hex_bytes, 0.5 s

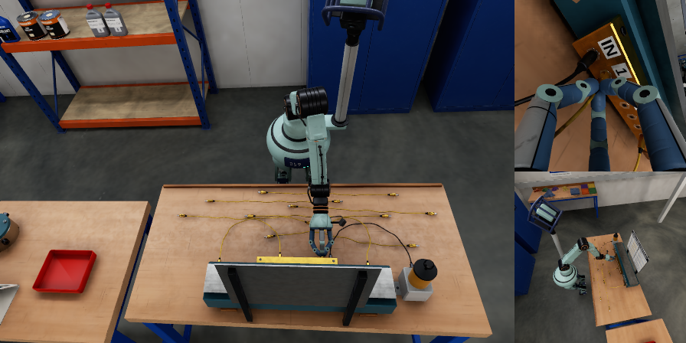R 127 1245 582, -6 47 -88, -88 -44 -18, 2, tips 0 -10 145, 7 3 145, -9 2 145. Base. Camera 1310, -8 78 62, 100 10 0

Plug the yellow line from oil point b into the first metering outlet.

7D27EA79E800800800FFF8008008008008008008008008008058007FF
